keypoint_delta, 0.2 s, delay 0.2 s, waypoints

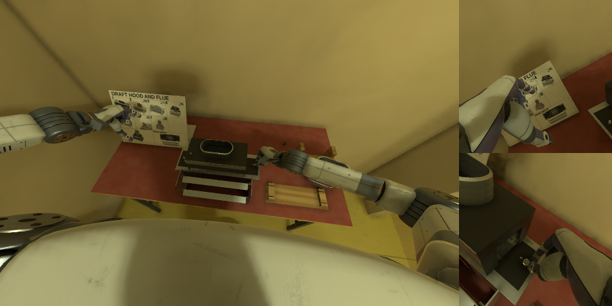R 132 630 342, -31 95 -4, -13 0 99, 0, tips 15 41 124, 16 55 126, 7 45 63, -10 43 56, -22 42 51. L -370 445 404, 21 95 22, -13 25 -96, 59, tips 15 3 124, 15 -98 126, 6 -44 74, -10 -40 66, -21 -39 60. Base. Camera 776, 0 84 54, 100 0 0

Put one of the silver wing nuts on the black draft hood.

R500491501504500489501501510t501487500i499512500m500498503r500498504l501498502 L573510552513491529468513471t500478500i500520500m500500500r500500500l500499501 B500500500
